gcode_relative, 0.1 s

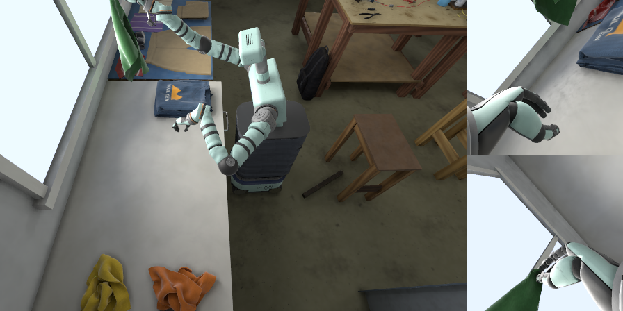R 768 -152 1429, 100 0 -9, 9 -1 100, 0, tips 10 36 104, 16 48 104, 0 48 106. L 542 184 930, 14 -1 -99, -98 11 -14, 24, tips 13 -21 104, 17 -58 105, 4 -58 105. Base. Camera 386 979 1932, -9 -53 -85, -100 7 6

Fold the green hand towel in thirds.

T1 G91 G1 X-0.7 Y0.7 Z0.4 A0.0 B0.0 C0.0 S0.0
T2 G91 G1 X-0.4 Y0.4 Z0.2 A0.0 B0.0 C0.0 S24.2
M100 (base) -3.0 13.8 0.0
